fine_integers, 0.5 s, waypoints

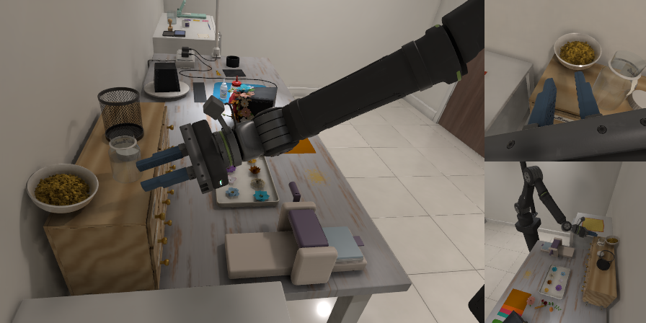R 218 723 260, -18 95 -25, 88 27 40, 27. Camera -201 647 579, 81 -15 -57, -13 -99 8
21756,72258,25959,-9356,-17923,-12265,2730

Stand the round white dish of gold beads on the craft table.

18328,78860,26167,-9100,-23392,-11100,1830
